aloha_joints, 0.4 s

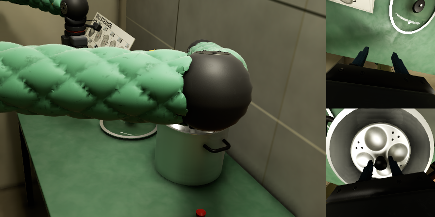R joints 98 42 -108 104 -87 76 -165, 776 -177 937, 0 0 -100, 71 -70 0, 43. L joints 80 62 -82 134 -94 92 -107, 552 236 982, 0 0 -100, 0 -100 0, 66. Torso joints 669. Base. Camera 190 -975 1485, 46 76 -46, 88 -48 7
[1.403, 1.076, -1.439, 2.347, -1.643, 1.610, -1.874, 0.60, 1.709, 0.739, -1.879, 1.809, -1.527, 1.334, -2.882, 0.40, 0.669, 0.000, 0.000, 0.000]

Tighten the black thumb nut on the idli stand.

[1.403, 1.076, -1.439, 2.347, -1.643, 1.610, -1.874, 0.60, 1.708, 0.738, -1.880, 1.807, -1.526, 1.334, -2.883, 0.31, 0.669, 0.000, 0.000, 0.000]
